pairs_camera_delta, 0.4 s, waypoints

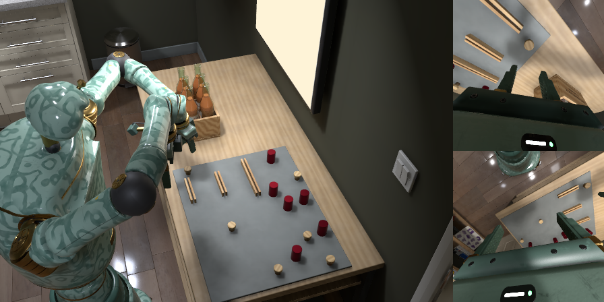R -163 49 1365, 1 72 69, -2 -69 72, 110. L -140 -21 1748, 15 61 78, -68 -51 53, 46. Base. Camera 2161, -1 -72 -69

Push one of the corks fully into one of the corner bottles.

R: position x=+0 y=+0 z=+0 | L: position x=-7 y=+77 z=+52 rotation rx=-1.0 ry=-3.1 rz=-2.2 | base forward=+0 left=+0 turn_left=+0.0
